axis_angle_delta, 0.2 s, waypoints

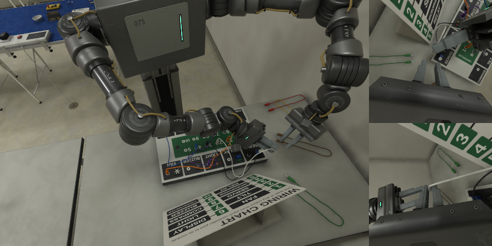R 573 248 185, 67 64 -37, -7 -45 -89, 11. L 576 301 197, 6 -40 -92, -99 -13 -1, 22. Base. Camera 774 -129 831, -55 15 -82, 36 93 -6

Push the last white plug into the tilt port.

right position: -2.6 -1.2 0.0; rotation: -0.77 -0.36 0.53 7.7; gripper: 0.0
left position: -1.1 1.1 0.1; rotation: 0.17 0.06 0.98 14.7
base: 0.0 0.0 0.0
